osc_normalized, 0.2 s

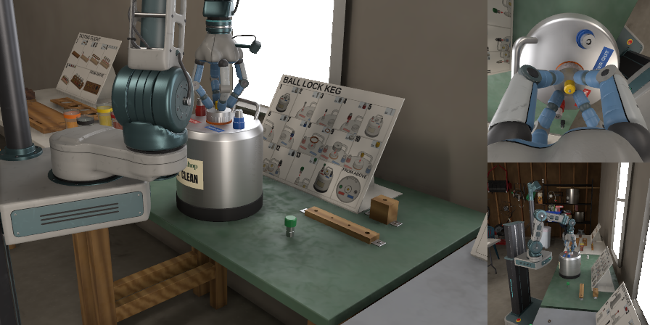R 386 124 264, 0 0 -100, -98 17 0, 29, tips 0 -24 157, 24 0 157, 0 24 157, -24 0 157. Base. Camera -64 -1020 554, 39 86 -34, 91 -41 1

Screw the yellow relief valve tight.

[-0.001, 0.000, -0.003, -0.002, 0.001, 0.645, 0.70, 0.000, 0.031, -0.002, -0.032, 0.000, 0.000, 0.000, -0.025, 0.000, 0.030, 0.000, 0.000, 0.000, 0.000, 0.000]
